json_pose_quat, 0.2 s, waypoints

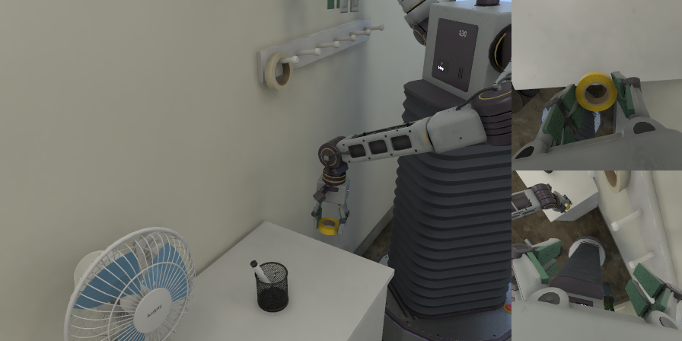R 463 -20 647, 0 0 -100, 0 -100 0, 112. L 566 235 92, 5 -4 -100, 86 -51 7, 59. Camera 859 1197 779, -8 -89 -45, -99 12 -7
{"right": {"position": [0.463, -0.020, 0.647], "rotation": [0.001, 1.000, -0.001, -0.001], "gripper": 0.112}, "left": {"position": [0.566, 0.235, 0.092], "rotation": [0.031, 0.869, 0.493, 0.013], "gripper": 0.059}}

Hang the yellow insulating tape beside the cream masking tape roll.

{"right": {"position": [0.462, -0.020, 0.646], "rotation": [0.000, 1.000, -0.001, 0.000]}, "left": {"position": [0.569, 0.225, 0.141], "rotation": [0.092, 0.871, 0.482, 0.035], "gripper": 0.050}}
